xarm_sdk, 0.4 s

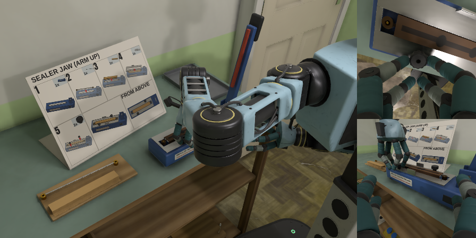R 205 196 93, 56 83 -2, 83 -56 1, 112, tips 19 -66 131, 19 66 131, -19 66 131, -19 -66 131. L 246 398 82, 1 -1 -100, 54 -84 1, 23, tips 19 22 131, 19 -17 131, -19 -9 131, -19 9 131. Base. Camera -430 750 757, 71 -33 -62, -39 -92 4
right.set_servo_cartesian([205.0, 195.6, 92.6, 158.3, -89.1, 77.8])
right.set_gripper_position(850)
right.move_thumb(18.6, -65.9, 131.1)
right.move_index(18.6, 65.7, 131.2)
right.move_middle(-18.6, 65.7, 131.2)
right.move_ring(-18.6, -65.8, 131.2)
left.set_servo_cartesian([245.6, 398.2, 81.9, 179.4, -0.1, 32.7])
left.set_gripper_position(175)
left.move_thumb(18.7, 22.0, 131.3)
left.move_index(18.6, -17.2, 130.8)
left.move_middle(-18.6, -8.9, 131.2)
left.move_ring(-18.6, 8.7, 131.2)
base.move(0.0, 0.0, 0.0)

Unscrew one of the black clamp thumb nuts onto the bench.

right.set_servo_cartesian([205.0, 195.8, 92.6, 153.5, -89.1, 82.7])
right.move_thumb(18.6, -65.8, 131.2)
right.move_ring(-18.6, -65.7, 131.2)
left.set_servo_cartesian([245.7, 398.5, 81.8, 179.4, -0.1, 32.7])
left.set_gripper_position(22)
left.move_thumb(18.7, 2.1, 123.1)
left.move_index(18.6, 10.6, 117.4)
left.move_middle(-18.6, 18.2, 114.9)
left.move_ring(-18.6, -18.4, 115.2)
base.move(-0.1, 0.0, 0.0)
